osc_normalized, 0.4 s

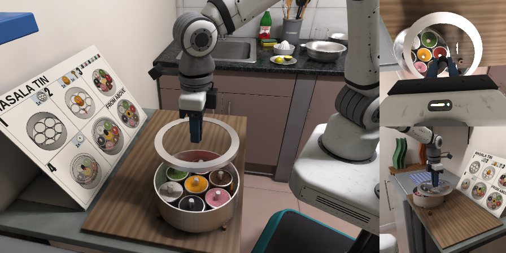R 353 407 148, 0 0 -100, 41 -91 0, 23. Camera 72 793 490, 51 -65 -56, -80 -60 -3

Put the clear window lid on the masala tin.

[-0.208, 0.306, -0.034, 0.000, 0.000, 0.000, 0.99]
